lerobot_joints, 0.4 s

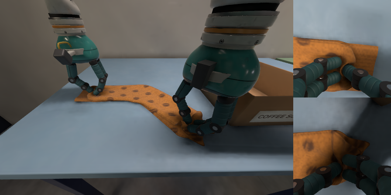R joints 83 44 -71 125 -106 91 50, 338 -63 22, -1 0 -100, -68 -73 0, 0, tips 0 -10 143, 12 8 145, -12 7 145. L joints 126 64 -130 117 -83 45 172, 424 218 22, 0 0 -100, -26 97 0, 1, tips 0 9 144, 12 -9 145, -12 -8 145. Torso joints 438. Base. Head 9 37. Camera 190 13 189, 79 12 -61, 15 -99 0
{"right_j1.pos": 83.1, "right_j2.pos": 44.4, "right_j3.pos": -71.3, "right_j4.pos": 125.4, "right_j5.pos": -106.4, "right_j6.pos": 91.4, "right_j7.pos": 50.3, "right_grip.pos": 0, "right_thumb_x.pos": 0.0, "right_thumb_y.pos": -9.7, "right_thumb_z.pos": 143.4, "right_index_x.pos": 11.5, "right_index_y.pos": 8.4, "right_index_z.pos": 145.3, "right_middle_x.pos": -11.5, "right_middle_y.pos": 7.2, "right_middle_z.pos": 144.9, "left_j1.pos": 126.0, "left_j2.pos": 63.6, "left_j3.pos": -130.3, "left_j4.pos": 117.0, "left_j5.pos": -83.1, "left_j6.pos": 45.2, "left_j7.pos": 172.1, "left_grip.pos": 1, "left_thumb_x.pos": 0.0, "left_thumb_y.pos": 9.2, "left_thumb_z.pos": 143.5, "left_index_x.pos": 11.5, "left_index_y.pos": -9.0, "left_index_z.pos": 145.1, "left_middle_x.pos": -11.5, "left_middle_y.pos": -8.5, "left_middle_z.pos": 145.0, "t1.pos": 438.3, "forward.pos": 0.0, "left.pos": 0.0, "turn_left.pos": 0.0, "pan.pos": 8.6, "tilt.pos": 37.3}

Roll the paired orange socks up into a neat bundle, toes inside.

{"right_j1.pos": 83.2, "right_j2.pos": 44.4, "right_j3.pos": -71.2, "right_j4.pos": 125.4, "right_j5.pos": -106.3, "right_j6.pos": 91.4, "right_j7.pos": 50.2, "right_grip.pos": 26, "right_thumb_x.pos": 0.0, "right_thumb_y.pos": -23.7, "right_thumb_z.pos": 144.4, "right_index_x.pos": 11.5, "right_index_y.pos": 23.1, "right_index_z.pos": 145.8, "right_middle_x.pos": -11.5, "right_middle_y.pos": 23.8, "right_middle_z.pos": 145.6, "left_j1.pos": 126.0, "left_j2.pos": 63.6, "left_j3.pos": -130.3, "left_j4.pos": 117.0, "left_j5.pos": -83.1, "left_j6.pos": 45.2, "left_j7.pos": 172.0, "left_grip.pos": 28, "left_thumb_x.pos": 0.0, "left_thumb_y.pos": 26.5, "left_thumb_z.pos": 145.3, "left_index_x.pos": 11.5, "left_index_y.pos": -25.3, "left_index_z.pos": 146.4, "left_middle_x.pos": -11.5, "left_middle_y.pos": -26.1, "left_middle_z.pos": 146.8, "t1.pos": 438.1, "forward.pos": 0.2, "left.pos": -0.1, "turn_left.pos": 0.0, "pan.pos": 8.6, "tilt.pos": 37.2}
